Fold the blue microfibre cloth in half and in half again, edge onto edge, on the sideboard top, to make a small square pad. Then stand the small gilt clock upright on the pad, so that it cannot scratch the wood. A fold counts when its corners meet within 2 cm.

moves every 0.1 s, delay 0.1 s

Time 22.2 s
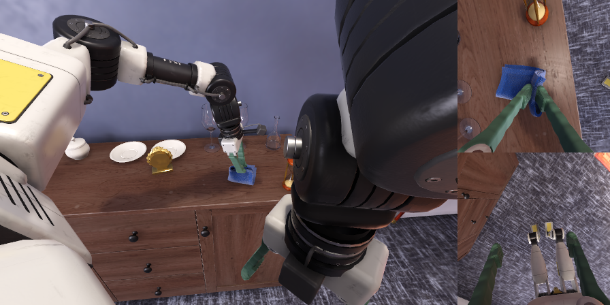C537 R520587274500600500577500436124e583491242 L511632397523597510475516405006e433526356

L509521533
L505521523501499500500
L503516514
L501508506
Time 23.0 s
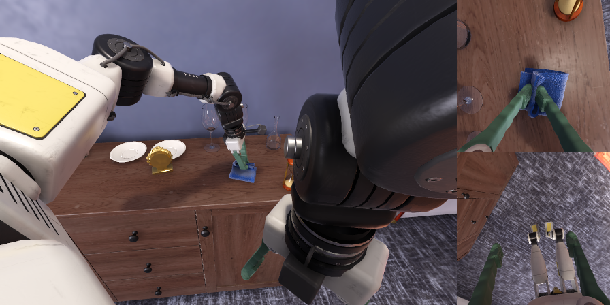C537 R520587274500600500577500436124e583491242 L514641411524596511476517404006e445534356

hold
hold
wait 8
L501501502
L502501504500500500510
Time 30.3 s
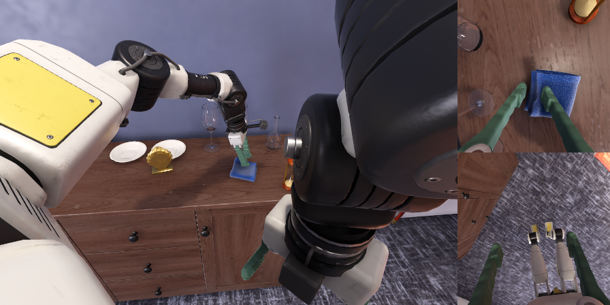C537 R520587274500600500577500436124e583491242 L516640418524596510475516404030e453536355

L499494500
L498487500500499500506
L489477499500498500500e483486502
L477469497500496500513e468480503
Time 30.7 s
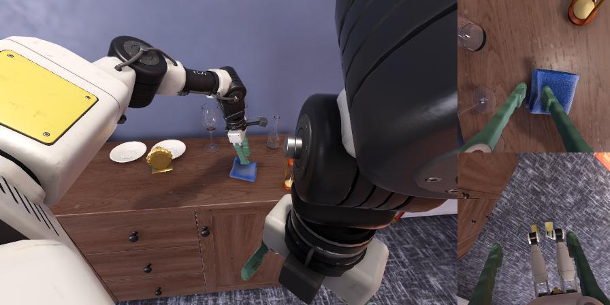C537 R520587274500600500577500436124e583491241 L516637418524596511476516404030e452534355

L462468497500493500500
L451472495499491501510
L444479494499490501500
L442486494499490501510
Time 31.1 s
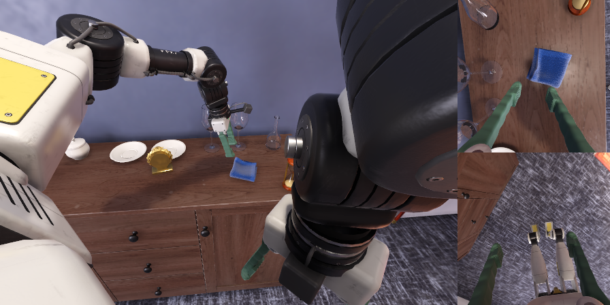C537 R520587274500600500577500436124e583491242 L498624416523596514487517402050e434526356

L440493494499489501500
L439496494499489501510
L438498494499489501500
L438499494498489501500e452508485
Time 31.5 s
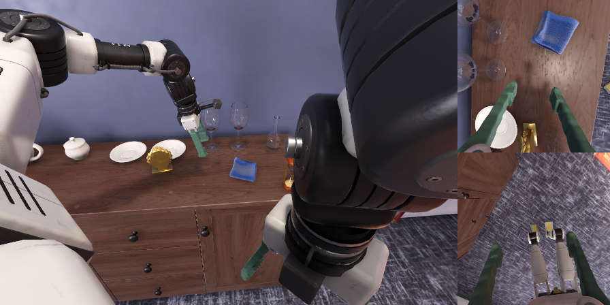C537 R520587274500600500577500436124e583491242 L472621413519597516503516401068e410523352

L439497494498489501500
L440494494499489501500
L442491494499489501500
L446491494499490501500
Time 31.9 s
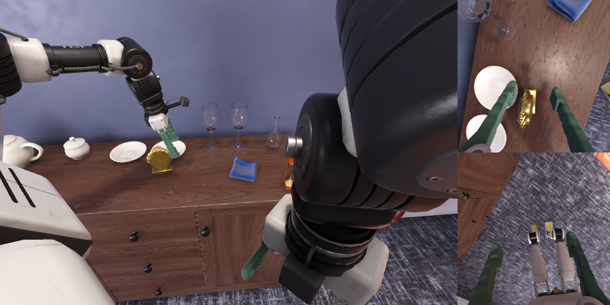C537 R520587274500600500577500436124e583491241 L446619411516597518519515403068e389526344

L460493496499492501500
L475495498499495501500
L489497500
L497499500500499501500
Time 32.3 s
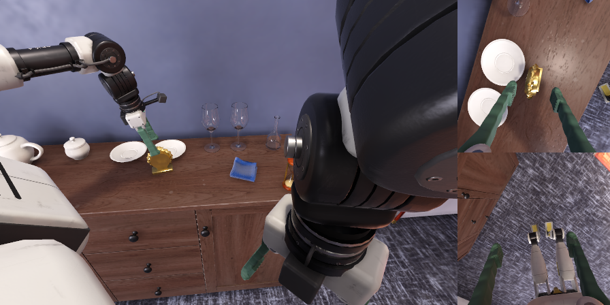C537 R520587274500600500577500436124e583491242 L431616409514597518529514405068e378530338

hold
L500500500
L500501501
L501507501
L502514502
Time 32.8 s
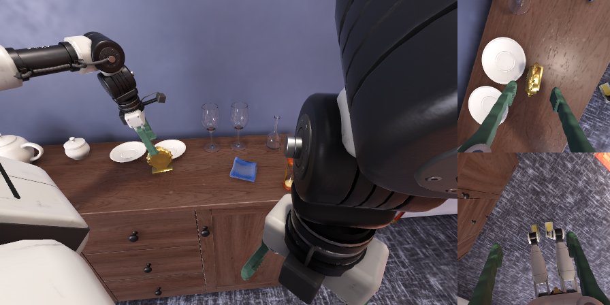C537 R520587274500600500577500436124e583491242 L431616409513597519529514405068e378530338

L502525502500500501500
L504533504
L504535505
L504532505
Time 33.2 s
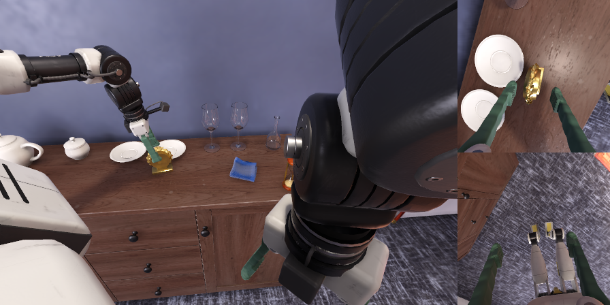C537 R520587274500600500577500436124e583491242 L432626410512598518529514405068e381531340

L503524504
L502516503500500500500e504505504
Le502505502
L500502500
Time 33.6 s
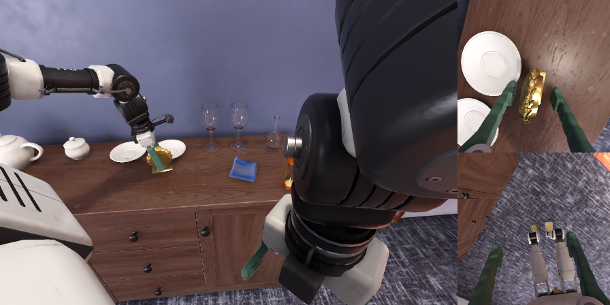C537 R520587274500600500577500436124e583491241 L433637412512598518529514405068e384532342

hold
L500500500500500500460
L500500500500500500460
L500500500500500500460
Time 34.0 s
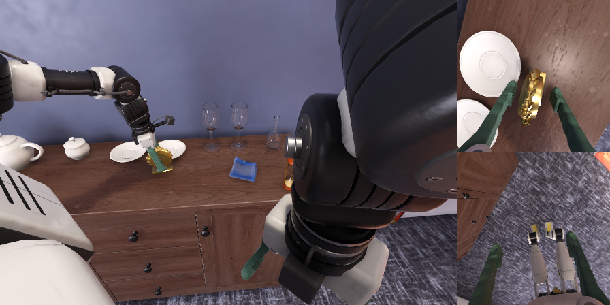C537 R520587274500600500577500436124e583491242 L433637412512598518529514405068e385533343

hold
L500500500500500500460
L500500500500500500460
L501500500500500500469
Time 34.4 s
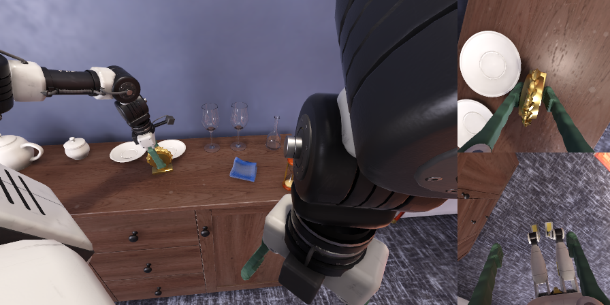C537 R520587274500600500577500436124e583491242 L433637412512598518529514405031e385533342

hold
hold
L500500500
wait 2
L500494500
L501488500
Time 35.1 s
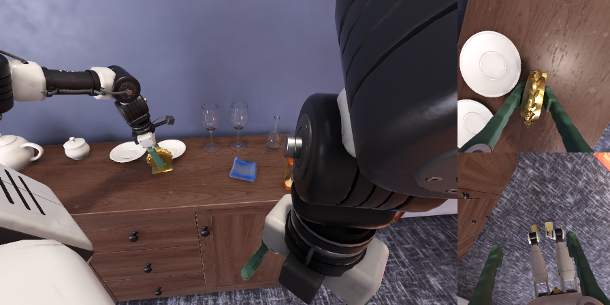C537 R520587274500600500577500436124e583491242 L433637412512598518529514405031e385533343

L507478500500502499500
L515471499500503500500
L531470500500506500500
L545474500500508500500
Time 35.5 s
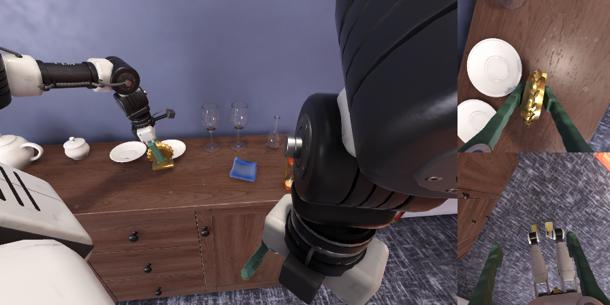C537 R520587274500600500577500436124e583491241 L436630412513598518527514405031e385531342

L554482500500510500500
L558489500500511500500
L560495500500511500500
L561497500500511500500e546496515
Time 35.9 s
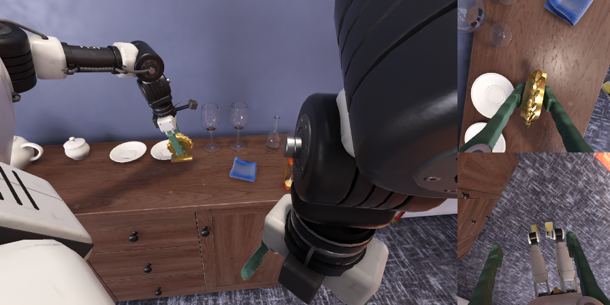C537 R520587274500600500577500436124e583491241 L457622412515598516513514402031e399524348

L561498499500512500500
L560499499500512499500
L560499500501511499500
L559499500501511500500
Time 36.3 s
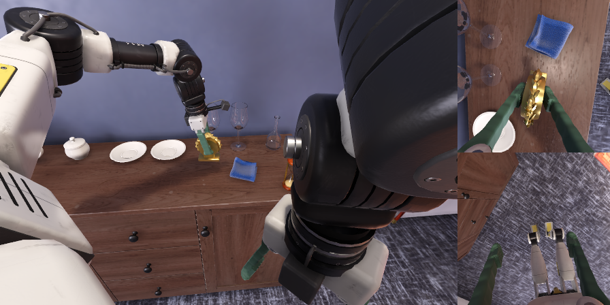C537 R520587274500600500577500436124e583491241 L484622412517598512496513401031e420522354

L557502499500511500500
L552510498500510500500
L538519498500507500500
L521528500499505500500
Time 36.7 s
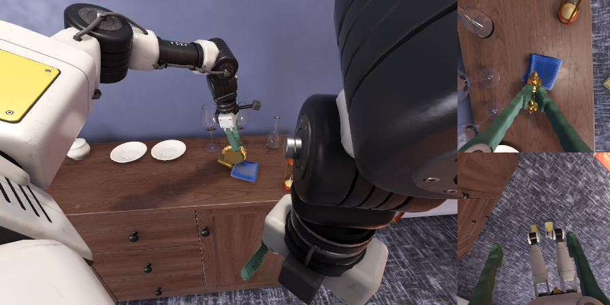C537 R520587274500600500577500436124e583491242 L509620413520597511481515403005e442522356

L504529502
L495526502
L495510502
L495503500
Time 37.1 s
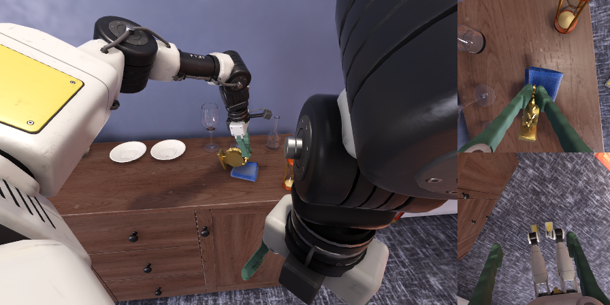C537 R520587274500600500577500436124e583491241 L516629412521597509476514404001e449527354

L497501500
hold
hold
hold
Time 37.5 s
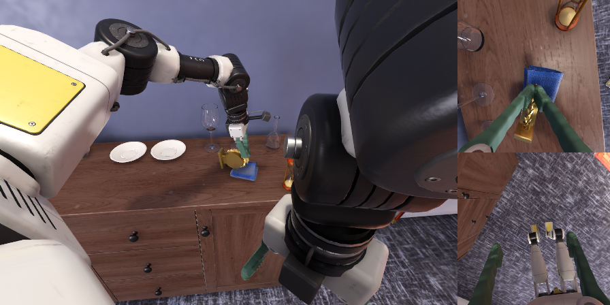C537 R520587274500600500577500436124e583491242 L515629412520597509476514404000e449528355

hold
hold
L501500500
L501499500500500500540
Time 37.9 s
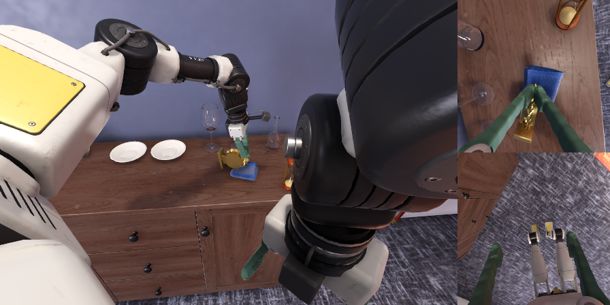C537 R520587274500600500577500436124e583491242 L515630412520597509476514404000e449528355

L501497499500500500540
L501496499500500500540
L500496500500500500540
L498495500500500500540
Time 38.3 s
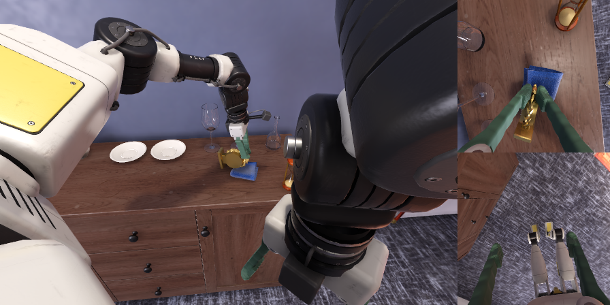C537 R520587274500600500577500436124e583491242 L515629412520597509476514404016e449527355

L497493499501501501532
L495494499502501504500
L492498499503502507500
L490503501504503509500e510501499
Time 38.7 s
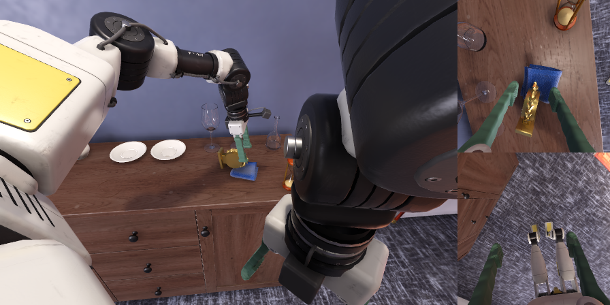C537 R520587274500600500577500436124e583491242 L514626412518598510475515404062e449525355

L486508503505503511500e509515502
L484512504505503512500e509525502
L485515504504502510500e506526501
L489517503503502507500e504520500
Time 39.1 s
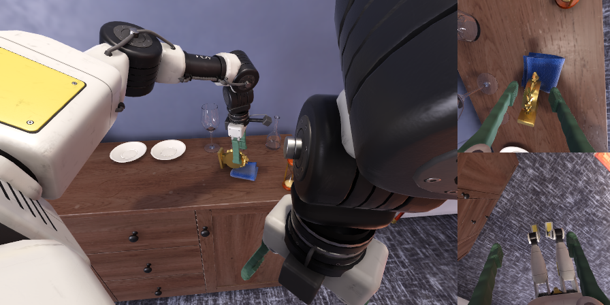C537 R520587274500600500577500436124e583491242 L508629412504599517469517407062e452530355

L493518501e502516501
L496516500e500513501
L498512500
L499507501
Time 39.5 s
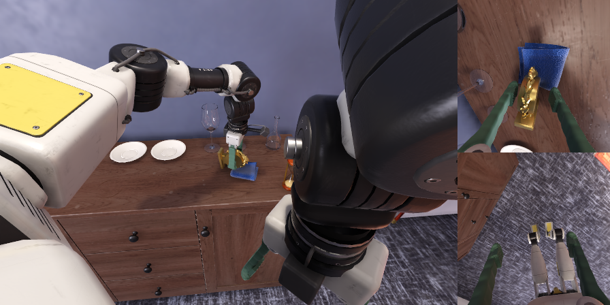C537 R520587274500600500577500436124e583492242 L505636413498598519466517408062e453537355

hold
hold
L500500500500500500460
L500500500500500500460
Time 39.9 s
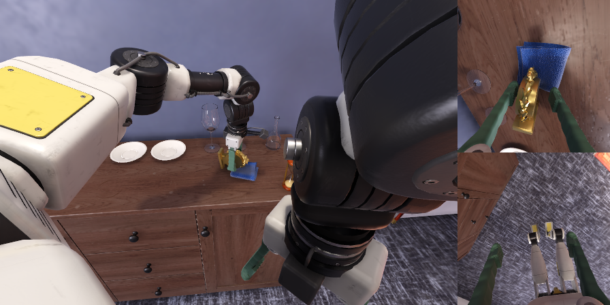C537 R520587274500600500577500436124e583492242 L505638413498598519466517408062e453539355

L500500500500500500460
L500500500500500500460
L500500500500500500460
L500500500500500500468
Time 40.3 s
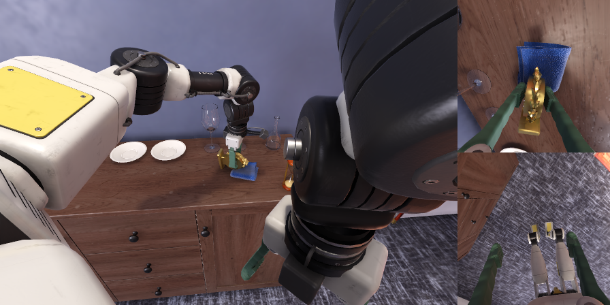C537 R520587274500600500577500436124e583492242 L505638413498598519466517408031e453539355

hold
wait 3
L500497500
L500493499
L500486499
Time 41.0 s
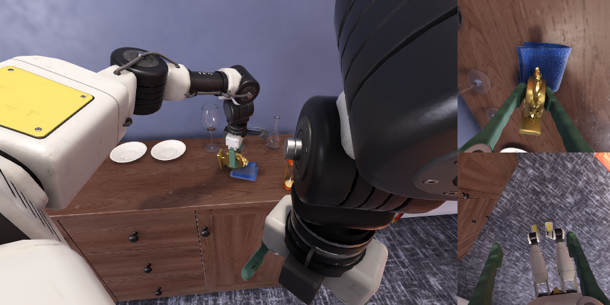C537 R520587274500600500577500436124e583492242 L505638413498598519466517408030e453538355

L501480499498499498500e498484500
L501476498496498495500
L500475497494497493500
L500479498494498494500
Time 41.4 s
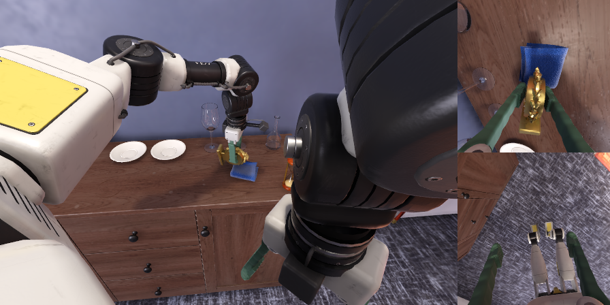C537 R520587274500600500577500436124e583491241 L505631413501599516468516407030e451533355

L499487499496499496500
L500493500498499498500
hold
hold
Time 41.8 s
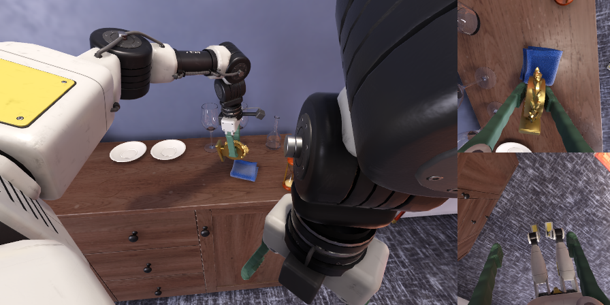C537 R520587274500600500577500436124e583491241 L505625412508599510471512405030e448530355

hold
L502498499500499497500
L504496499499498493500
L505493498498497486500
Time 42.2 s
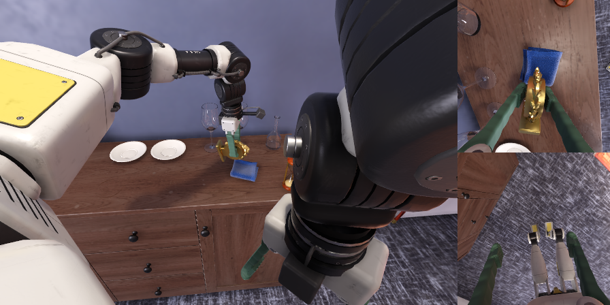C537 R520587274500600500577500436124e583491241 L505625412510599510472512405030e447530356

L508491498496496481500
L509490499495495477500
L510490500496494476500
L510491499496494475500e450513495
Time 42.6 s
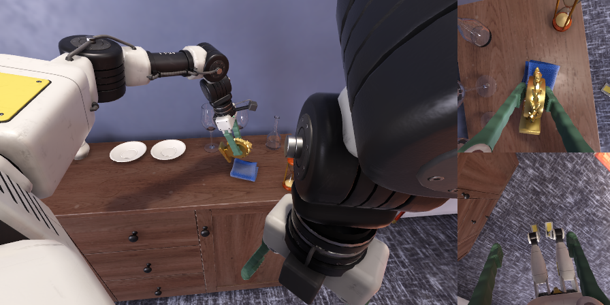C537 R520587274500600500577500436124e583491241 L509622412534594506481513403030e431534357

L510492499495494475500e456512493
L510494498495494475500e461514493
L510498498496494476500e466518492
L510497499496494475500e472519493
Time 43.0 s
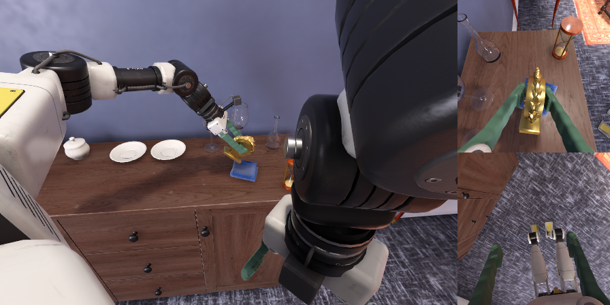C537 R520587274500600500577500436124e583491242 L513620411564576505495511401030e412540354

L509500499496495476500e479522493
L507501499496495479500e487520495
L506503499497496482500e495516497
L505505499498497485500e503512500
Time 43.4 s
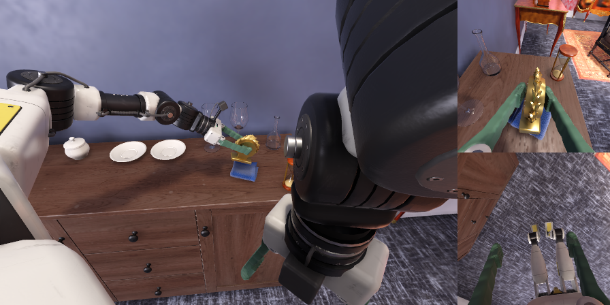C537 R520587274500600500577500436124e583491241 L517620411586551507505505400030e403548351

L504509498498497489500e508508502
L502511499499498493500e511506503
L501509500e510504503
L500506500e506503502
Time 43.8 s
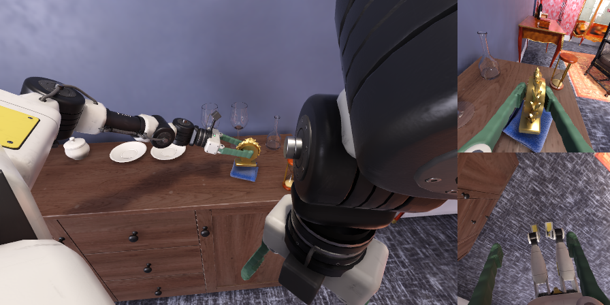C537 R520587274500600500577500436124e583491241 L519624411593536509510501400030e406552352

Le503499501
hold
hold
L500500499
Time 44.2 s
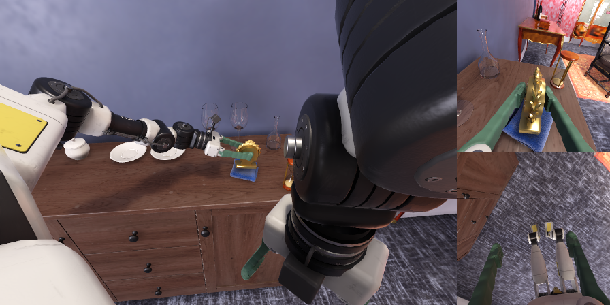C537 R520587274500600500577500436124e583491241 L519625411593536509510501400030e408552352

L500500499
L499502500
L498504500
L498504499
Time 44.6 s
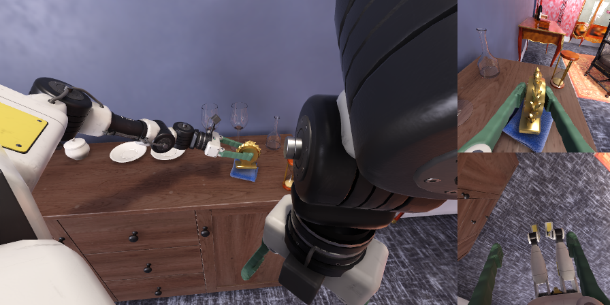C537 R520587274500600500577500436124e583491242 L519626411593536509510501400030e408553352

L499504499
L499504500
L500505500
L499505500
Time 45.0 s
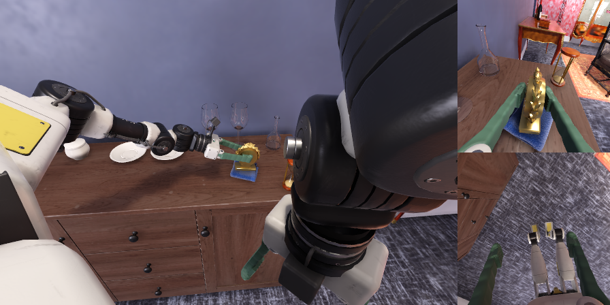C537 R520587274500600500577500436124e583491242 L519628411593536509510501400030e409554352

L499504500
L500505500
L500499500
hold
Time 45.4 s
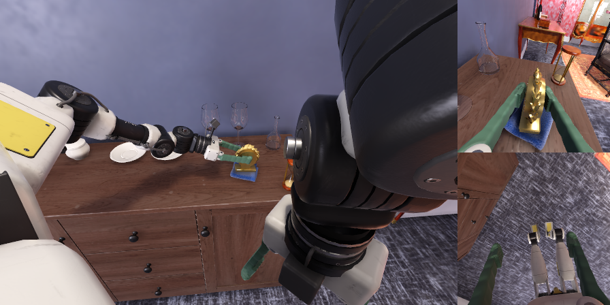C537 R520587274500600500577500436124e583491242 L518630411593535509510501400030e410554353

L500499500
hold
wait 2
L499500500
L497501499
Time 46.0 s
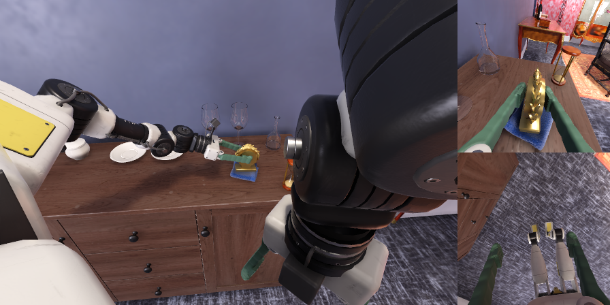C537 R520587274500600500577500436124e583491242 L518629411593536509510501400030e410554353

L495502499
L495502500
L497502500
hold
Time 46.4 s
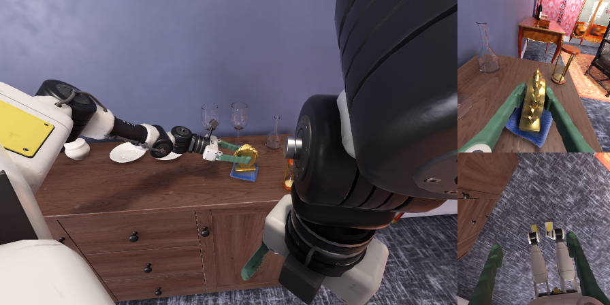C537 R520587274500600500577500436124e583491242 L517629411593535509510501400030e409554353

hold
L500500500500500500500
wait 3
L500500500500500500531
hold
hold
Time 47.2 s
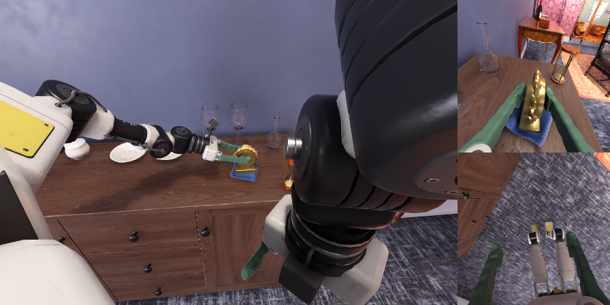C537 R520587274500600500577500436124e583491242 L517629411593535509510501400030e409554353

hold
hold
hold
hold
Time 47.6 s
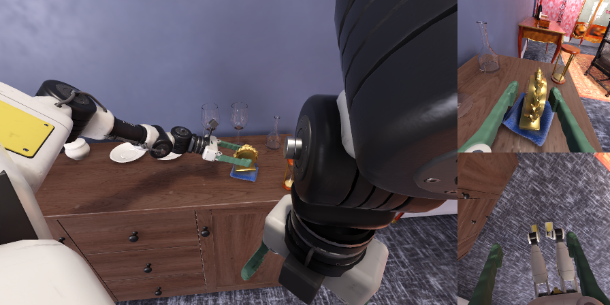C537 R520587274500600500577500436124e583491242 L517630411593535509510501400061e409554353

L496499500
L490498499
L480494498e489488498
L471489497e485480497
L467484496499499501500
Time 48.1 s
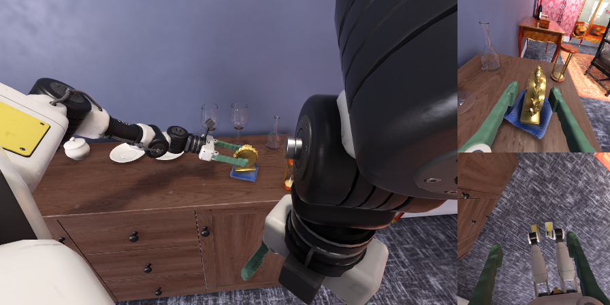C537 R520587274500600500577500436124e583491242 L512628410593536510510501400061e406552352

L467482494499499503513
L473480491498498506500
L480478488498496508500e460477481
L485476486498496510514e459484478
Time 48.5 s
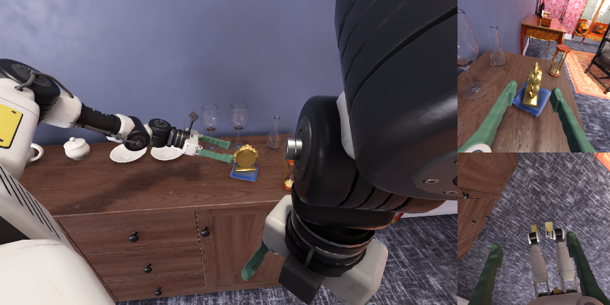C537 R520587274500600500577500436124e583492242 L499621408591540512513500401073e394541348

L486475485498496511500e464491478
L487474485497496512500e471493480
L488476485497496511503
L490481488498496509500
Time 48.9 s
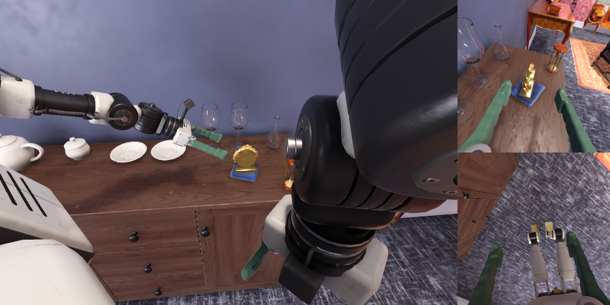C537 R520587274500600500577500436124e583492242 L493611402583553517520500402087e378537338

L493486492498497507500
L497493497
L499498500
hold
